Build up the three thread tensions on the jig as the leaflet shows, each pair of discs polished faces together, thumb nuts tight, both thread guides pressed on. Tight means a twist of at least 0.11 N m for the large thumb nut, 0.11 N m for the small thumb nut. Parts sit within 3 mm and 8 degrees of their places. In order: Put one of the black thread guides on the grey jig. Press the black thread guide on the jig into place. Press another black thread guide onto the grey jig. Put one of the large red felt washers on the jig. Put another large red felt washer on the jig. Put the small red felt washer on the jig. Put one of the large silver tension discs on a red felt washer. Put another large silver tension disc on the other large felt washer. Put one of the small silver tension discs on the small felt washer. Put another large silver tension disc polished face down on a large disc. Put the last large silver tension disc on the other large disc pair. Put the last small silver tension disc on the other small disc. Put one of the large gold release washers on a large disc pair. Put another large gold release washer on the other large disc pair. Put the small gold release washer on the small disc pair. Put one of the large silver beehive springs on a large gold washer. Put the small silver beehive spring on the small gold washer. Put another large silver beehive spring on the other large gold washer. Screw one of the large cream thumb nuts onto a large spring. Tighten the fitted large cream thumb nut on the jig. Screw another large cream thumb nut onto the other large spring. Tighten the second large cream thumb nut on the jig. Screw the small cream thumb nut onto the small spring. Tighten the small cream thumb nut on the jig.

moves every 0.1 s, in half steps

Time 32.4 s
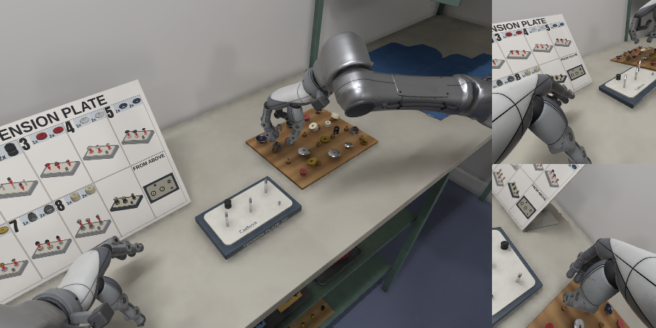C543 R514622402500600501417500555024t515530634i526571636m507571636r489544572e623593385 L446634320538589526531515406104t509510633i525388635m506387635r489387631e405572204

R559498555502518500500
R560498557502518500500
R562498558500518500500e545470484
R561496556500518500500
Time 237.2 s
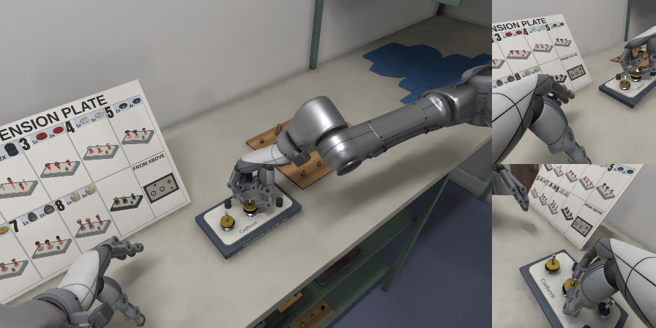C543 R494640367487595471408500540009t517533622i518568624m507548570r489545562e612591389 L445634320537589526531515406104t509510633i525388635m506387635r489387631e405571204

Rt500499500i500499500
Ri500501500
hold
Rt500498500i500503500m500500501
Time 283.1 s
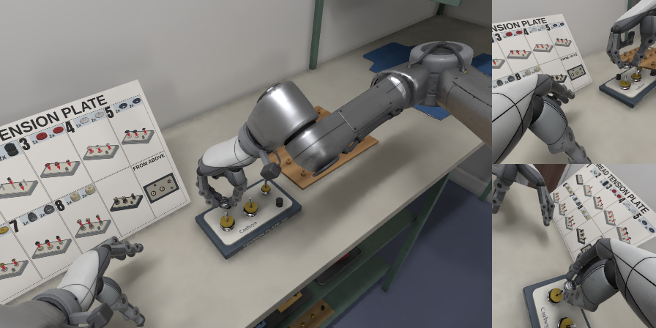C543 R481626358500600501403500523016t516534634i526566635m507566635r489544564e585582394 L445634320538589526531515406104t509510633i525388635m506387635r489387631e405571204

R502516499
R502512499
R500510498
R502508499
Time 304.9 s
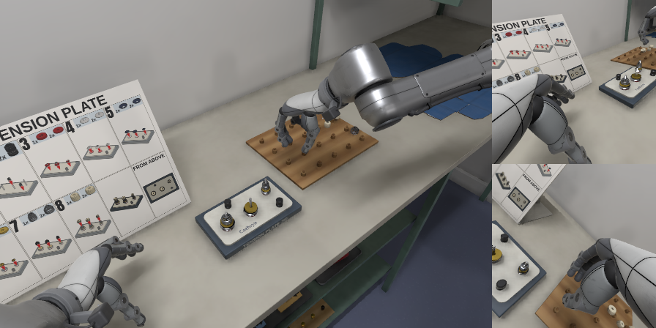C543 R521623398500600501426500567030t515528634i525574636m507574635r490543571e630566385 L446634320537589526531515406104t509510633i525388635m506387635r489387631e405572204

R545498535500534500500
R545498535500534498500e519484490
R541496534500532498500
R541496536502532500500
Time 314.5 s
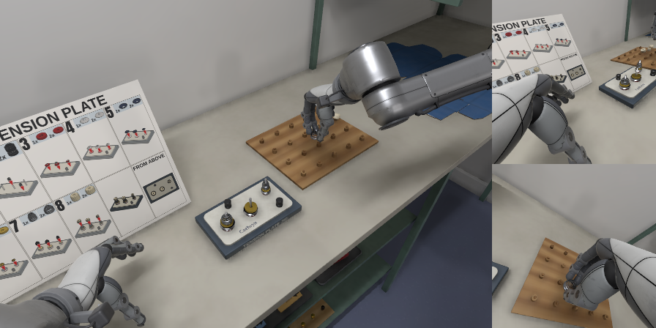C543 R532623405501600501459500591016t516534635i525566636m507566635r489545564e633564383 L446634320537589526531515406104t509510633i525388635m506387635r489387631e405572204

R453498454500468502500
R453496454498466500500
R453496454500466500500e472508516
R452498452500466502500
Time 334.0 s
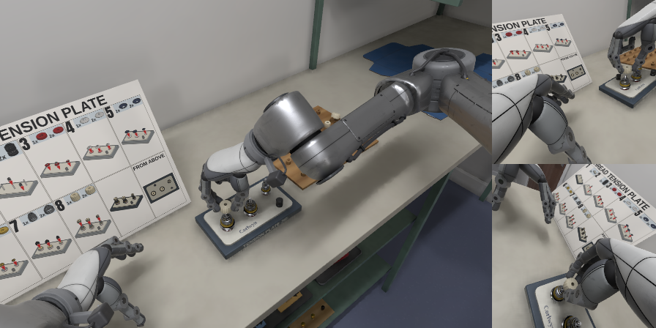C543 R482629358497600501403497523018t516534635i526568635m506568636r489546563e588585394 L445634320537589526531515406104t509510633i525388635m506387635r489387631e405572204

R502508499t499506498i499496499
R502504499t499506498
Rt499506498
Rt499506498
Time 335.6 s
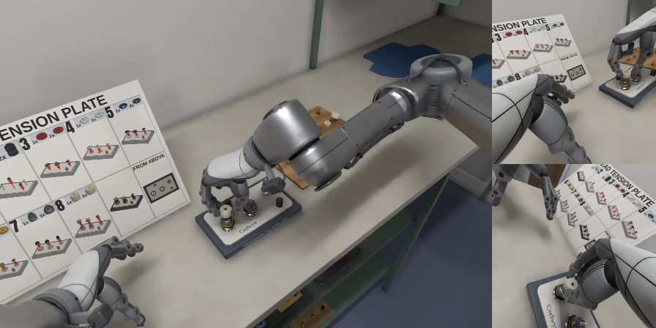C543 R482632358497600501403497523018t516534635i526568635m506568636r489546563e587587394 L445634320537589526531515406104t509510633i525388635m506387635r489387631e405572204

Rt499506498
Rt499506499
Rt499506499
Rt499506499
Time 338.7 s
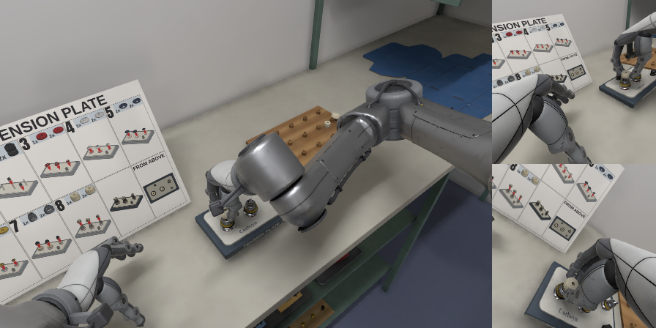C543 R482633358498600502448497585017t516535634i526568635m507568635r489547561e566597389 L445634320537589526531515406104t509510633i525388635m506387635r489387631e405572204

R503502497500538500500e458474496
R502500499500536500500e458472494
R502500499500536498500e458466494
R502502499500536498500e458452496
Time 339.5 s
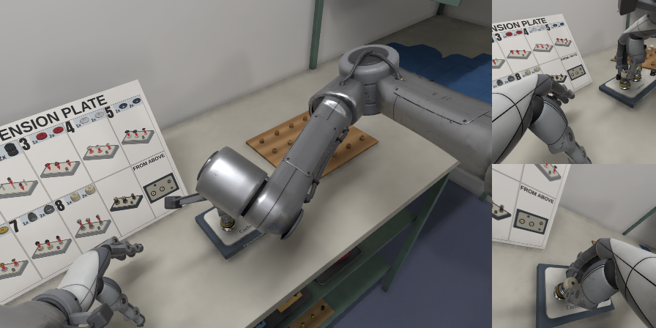C543 R482633357499600503494497600017t516535634i526569635m507568635r489547561e550578387 L445634320538589526531515406104t509510633i525388635m506387635r489387631e405572204

R502500500500536498500e466456488
R502500500500532500500e468464488
R504500499500524500500e478474491
R504500499500516500500
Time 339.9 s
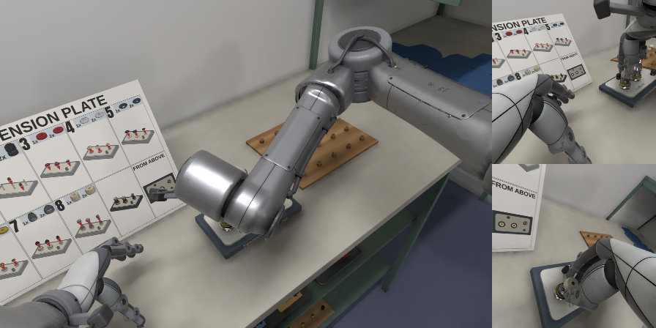C543 R482633357500600503520497598017t516535634i526569635m507568635r489547561e544571385 L445634319538589526531515406104t509510633i525388635m506387635r489387631e405572204

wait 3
Rt501506498i499496499
Rt500502500i500499500m500499500
Rt500499500i500501500m500501500
hold
Rt500499500i500501500m500501500
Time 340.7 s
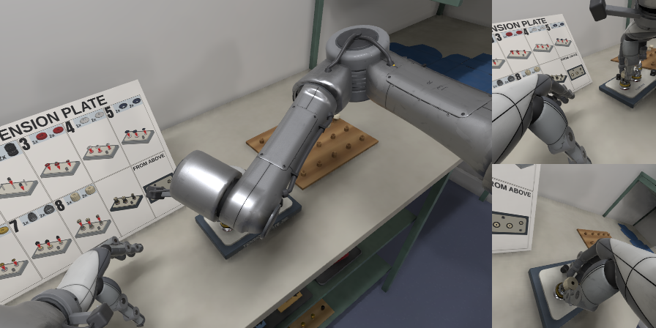C543 R482633357501600503523497597020t516533634i526570635m507569635r489547561e543570385 L445634320538589526531515406104t509510633i525388635m506387635r489387631e405572204

Rt500499500i500501500m500501500
Rt500497500i500503500m500503500
Rt499493500i500507500m500507500r500499503
Rt499493500r500499505
Ri499503500r500499506
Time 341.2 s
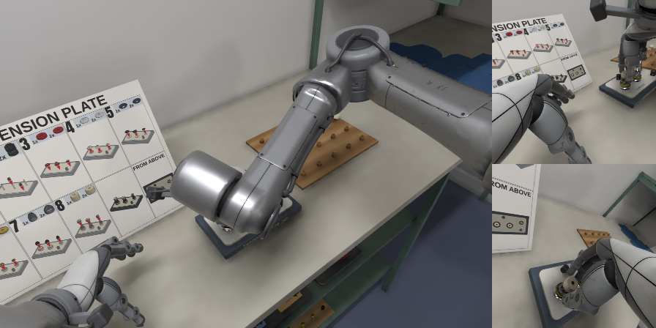C543 R482633357501600503523497597032t515527634i526576635m507575635r489546563e543570385 L445634320538589526531515406104t509510633i525388635m506387635r489387631e405572204

Rr500499506
Rm499500500r500499505
R502498500498500500500r500498504
R501498502496500499500e502486500
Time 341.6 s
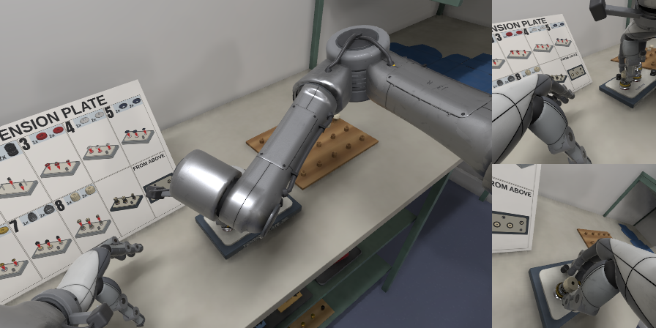C543 R482633357501600502523497597035t514525634i525577635m507576635r489544570e543570385 L445634320538589526531515406104t509510633i525388635m506387635r489387631e405572204

R500496502494498501500
R500496500496482501500e511480505
R502498499498462500500
R504498499500440500500
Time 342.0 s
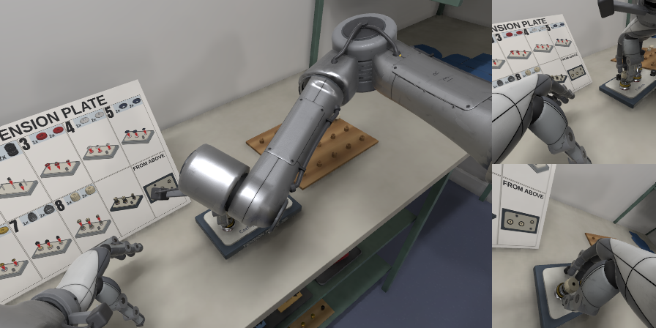C543 R481633357501600500505499600035t514525634i525576635m506576635r489543571e546566386 L445634320538589526531515406104t509510633i525388635m506387635r489387631e405571204

R506500501500424500500
R504498501500416502500
R504498501500414502500e580484525
R504498499500414502500
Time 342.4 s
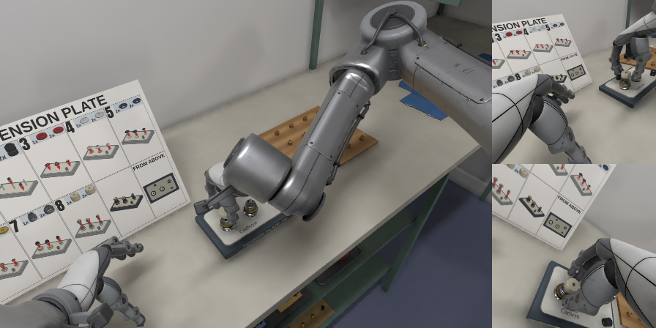C543 R481633358501600502448499586035t514525634i525576635m506576635r489543571e559564391 L445634320538589526531515406104t509510633i525388635m506387635r489387631e405571204

R504498501498414501500
R502498500498414501500
R501498502498414501500e582486511
R502498500498414501500
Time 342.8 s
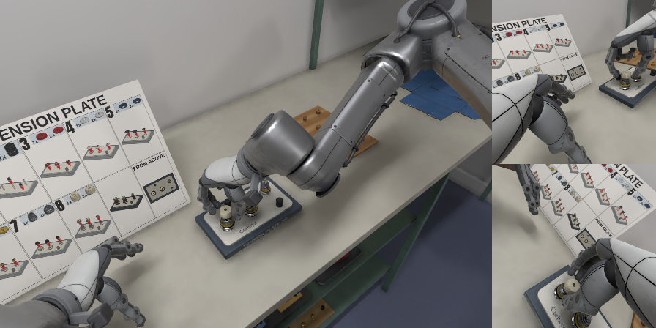C543 R481633358502600502408501540035t514525634i525576635m506576635r489543571e576561394 L445634320538589526531515406104t509510633i525388635m506387635r489387631e405571204

R504498501498416501500e553468500
R502496500498416501500
R502496500498416501500
R502496500497428503500e485424484
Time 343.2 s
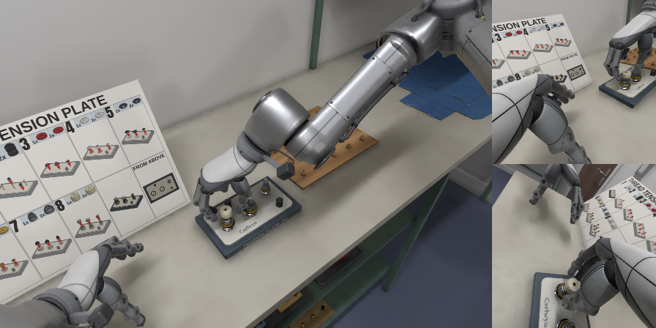C543 R481633357501600502402501481035t514525634i525576635m506576635r489543571e583552393 L445634320537589526531515406104t509510633i525388635m506387635r489387631e405572204

R500496500498442501500
R500496500498450500500e451418474
R500496502500452500500e461458484
R500498500500450500500e485522505
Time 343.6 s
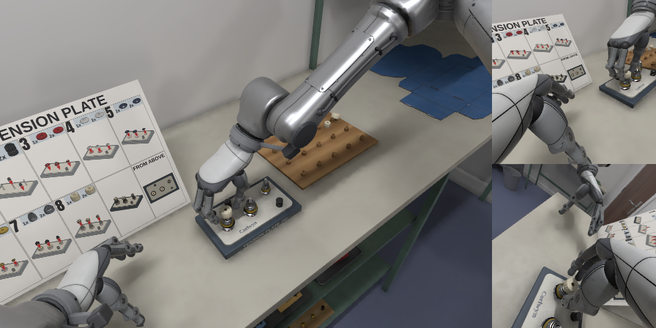C543 R481633358499600502415500447035t514525634i525576635m506576635r489543571e576538389 L445634320538589526531515406104t509510633i525388635m506387635r489387631e405572204

R502498499500448500500e498570518
R504498499499440498500
R504496499499428498500
R501496496498426500500
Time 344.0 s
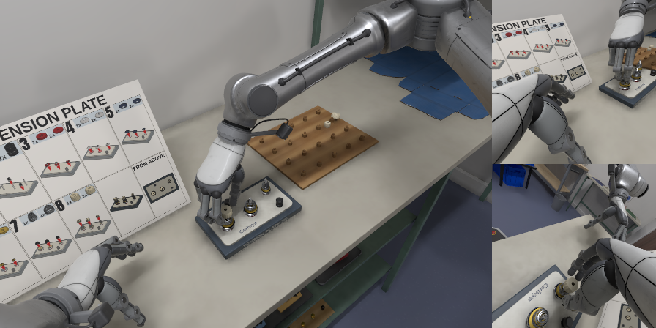C543 R481633358498600501447500415035t514525634i525576635m506576635r489543571e574551393 L445634320537589526531515406104t509510633i525388635m506387635r489387631e405572204

R499496496498440500500
R501498496500462498500e464522498
R502498499500482498500
hold
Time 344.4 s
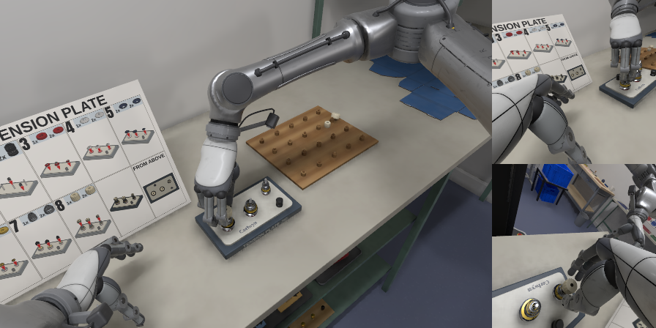C543 R481633357498600500469500405035t514525634i525576635m506576635r489543571e569557393 L445634320538589526531515406104t509510633i525388635m506387635r489387631e405571204

hold
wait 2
Rt500502500m500499500
Rt501506500i500496500m500495500
hold
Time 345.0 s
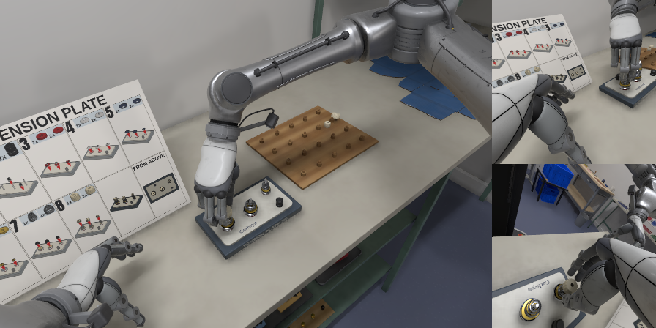C543 R481633357499600500469500405029t515529634i525575635m506573635r489543571e568557393 L445634320538589526531515406104t509510633i525388635m506387635r489387631e405572204

Rt501505500i500496500m500495500
Rt501504500i500496500m500495500
Rt500499500i500496500m500495500
Rt500499500i500496500m500495500
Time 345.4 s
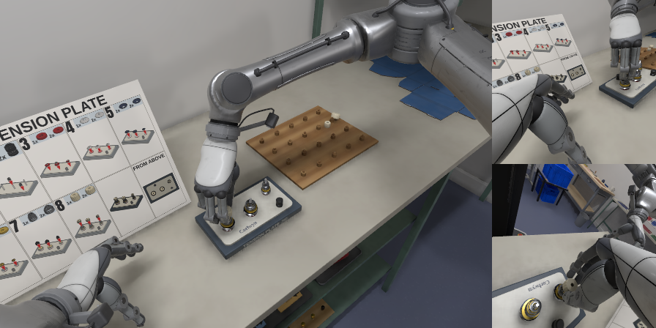C543 R481633357499600500469500405022t515531635i525570635m506568635r489543571e568557393 L445634320538589526531515406104t509510633i525388635m506387635r489387631e405572204

Ri500496500m500495500
Ri500496500m500495500
Ri500495500m501500500
Rt500503499i500499500m500499499
R504500501t501507498i500498499m500497498r500500499
R504500501500502500500t501508498m500495498r500500497
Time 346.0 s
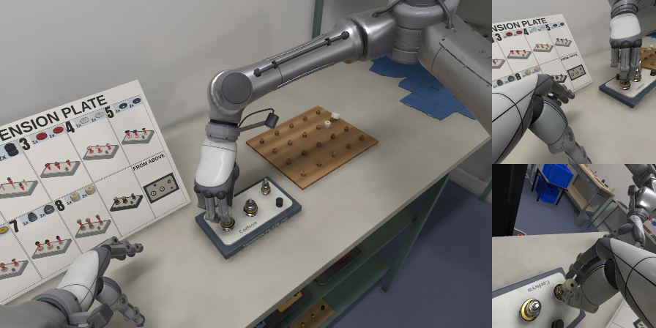C543 R481633357499600500469500405018t515531634i526567635m507565635r489543571e568557393 L445634320538589526531515406104t509510633i525388635m506387635r489387631e405572204

R504498499500512500500t500507499i499497499
R504498499500524500500t500506499r500500497
R504498501500538500500t500507499i499496499r500500497
R504500501500548500500t501509498m499495498r500500497e527470500
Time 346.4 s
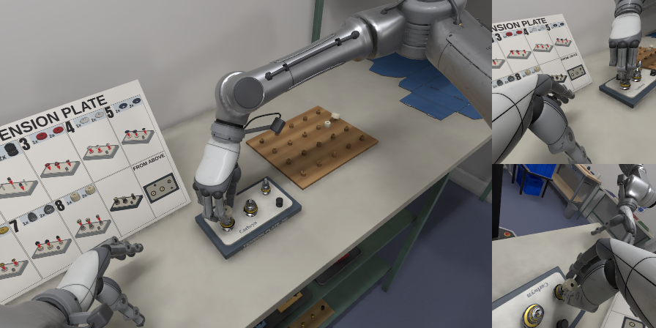C543 R481633357499600500454500411018t515532634i525566635m507565635r489543567e572555393 L445634320538589526531515406104t509510633i525388635m506387635r489387631e405572204

R504500501502554500500t501509498r500501497
R504502501502556500500t500508498r500501497
R504500501501556502500t500508498r500501497
R504500501500556502500t500508498r500501497e508444485
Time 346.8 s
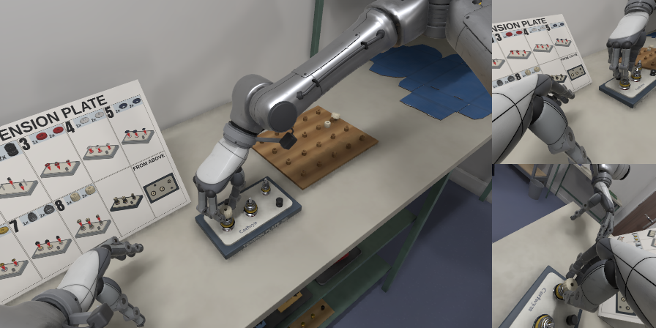C543 R481633358500600501421501439017t516532634i526567635m506564635r489545563e576546392 L445634320538589526531515406104t509510633i525388635m506387635r489387631e405571204

R504500501500556502500
R504498499500556500500t500508498r500501498
R505498495500556502500t500507498r500502499
R505500495500556502500t500507498
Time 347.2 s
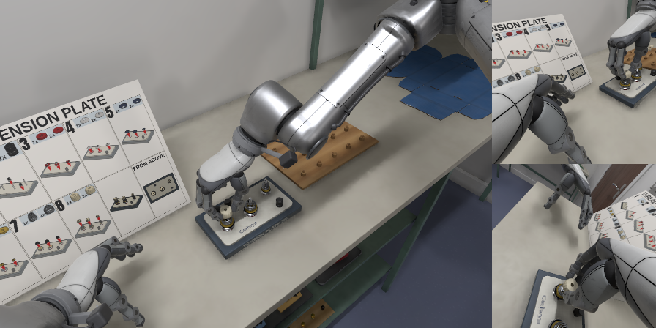C543 R481633358501600501403501475017t516532634i526567635m506564635r489546560e580544392 L445634320538589526531515406104t509510633i525388635m506387635r489387631e405572204

R505500497500556502500t500508498
R503500497501556502500t500507498i499495498
R503500497501556502500t500507498
R503500497500556502500t500507498
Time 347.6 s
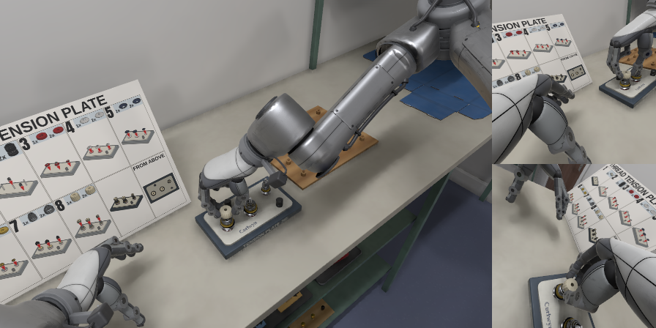C543 R481633358500600501401500514017t516532634i525567635m506564635r489547560e583556394 L445634320537589526531515406104t509510633i525388635m506387635r489387631e405572204

R503500497500556502500t500507498
R503500497500556500500t499508498e463522499
R501498496500556500500t499507499
R501498496502556500500t499507499
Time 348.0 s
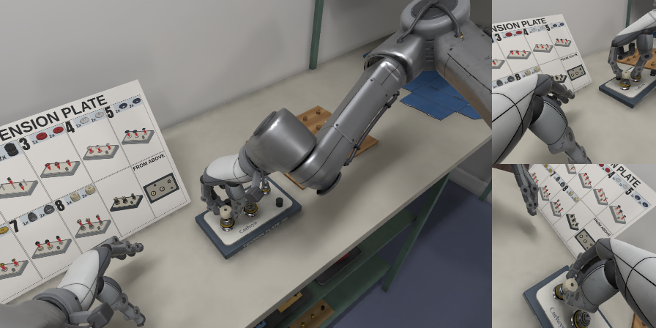C543 R481633358500600500414500552017t515532634i525566635m506564635r489547560e577561394 L445634320537589526531515406104t509510633i525388635m506387635r489387631e405571204

R501498496502556500500t499508498e444510493
R501498496500556498500t499508498
R501498496500556498500t499508498
R501498496502556499500t499508498
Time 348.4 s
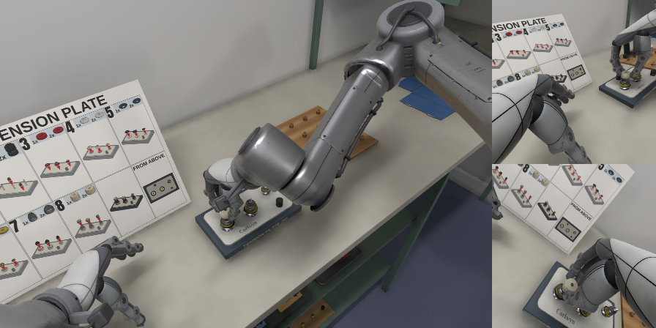C543 R481633358501600500441500581017t516532634i525567635m506564635r489547560e567563393 L445634320537589526531515406104t509510633i525388635m506387635r489387631e405572204

R501498496502556500500t499508498
R501498496502556500500t499508498e440506484
R503498497500556500500t499508498
R501498496500554498500t499508498e445490481
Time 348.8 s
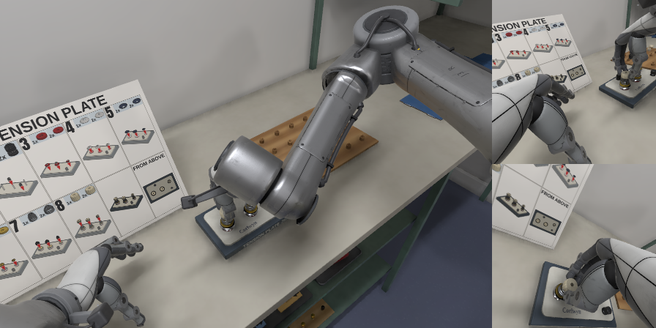C543 R482633358500600500477500597017t516532634i525567635m506564635r489547560e556565390 L445634320538589526531515406104t509510633i525388635m506387635r489387631e405571204

R501498496500546498500t499507498e451474480
R501498496502534499500t498507498e459462482
Rt498507498
R501498496500506500500t498507498
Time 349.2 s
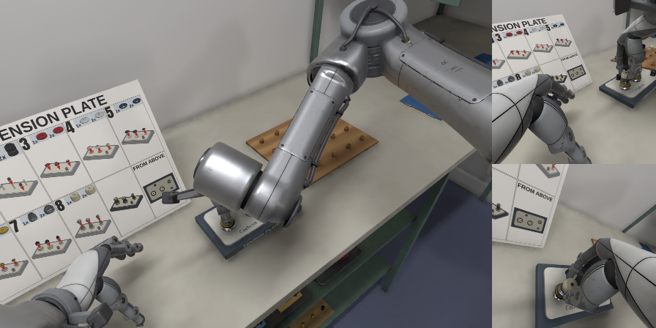C543 R482633358501600501497499600017t516532634i525567635m506564635r489547560e548559387 L445634320538589526531515406104t509510633i525388635m506387635r489387631e405571204

Rt498507498
Rt498507498
Rt498506499i500496499m500496499
Rt499502500i500498500m500498500
Rt500499500i500501500m500501500
hold
Rm500501499
Rt500499500i500501500
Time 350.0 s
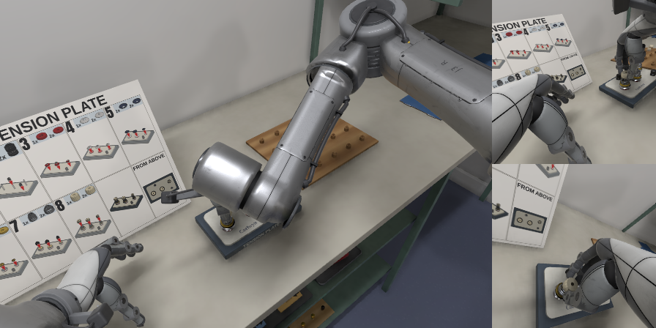C543 R482633358501600500497500600020t515531634i526569635m506566636r489547560e548560387 L445634320537589526531515406104t509510633i525388635m506387635r489387631e405572204

Rt500497500i500502500m500502500
Rt499494500i500507500m500508500r500499503
Rt499494500i500507500m500511500r500499505
Ri500505500r500499506
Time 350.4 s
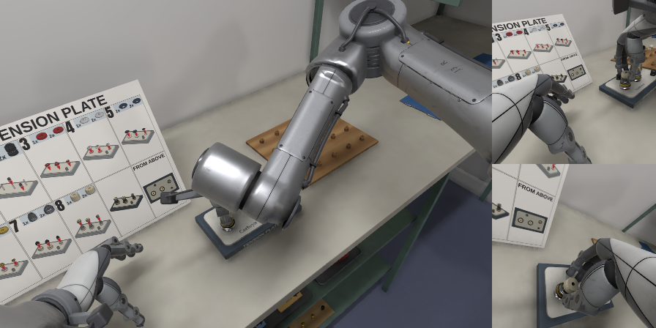C543 R481633357501600500497500600034t515526634i526576635m506576635r489546564e548560387 L445634320538589526531515406104t509510633i525388635m506387635r489387631e405572204

Rt500499500i500501500m500503500r500499506
Rr500499505
R504498501500498500500r500498504
R504498501500484500500
